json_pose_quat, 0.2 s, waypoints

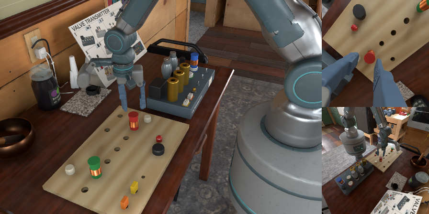R 534 135 120, 0 -1 -100, 73 68 -1, 43. Camera -32 694 696, 48 -64 -59, -80 -60 0
{"arm": {"position": [0.534, 0.135, 0.120], "rotation": [0.003, 0.399, 0.917, -0.004], "gripper": 0.043}}

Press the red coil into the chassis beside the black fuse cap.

{"arm": {"position": [0.535, 0.133, 0.098], "rotation": [0.000, 0.398, 0.917, -0.001]}}
